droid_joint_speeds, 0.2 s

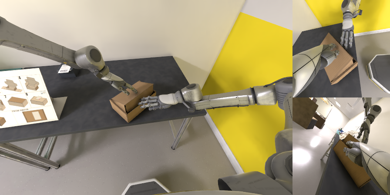R joints 55 67 -93 106 -10 22 64, 514 -131 888, 6 41 -91, 11 91 41, 39, tips 31 105 101, 29 155 105, 5 166 110, -19 158 103. L joints 111 47 -132 98 -29 31 143, 544 75 1002, -32 16 -93, -40 87 29, 40, tips 30 -104 101, 29 -155 105, 4 -166 109, -19 -156 105. Torso joints 756. Base. Camera 134 -13 1453, 66 -10 -75, -15 -99 0

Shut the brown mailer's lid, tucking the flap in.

[0.00, 0.02, 0.00, 0.03, 0.00, -0.01, 0.00, 0.62, 0.000, 0.000, 0.000, 0.000, 0.000, 0.000, 0.000, 0.000, 0.000, 0.000, -0.006, 0.012, 0.07, -0.08, -0.12, 0.12, -0.17, -0.31, 0.08, 0.62, 0.000, 0.000, 0.000, 0.000, 0.000, 0.000, 0.002, 0.005, 0.005, 0.000, 0.000, 0.000, 0.000, 0.000, 0.000, 0.00]
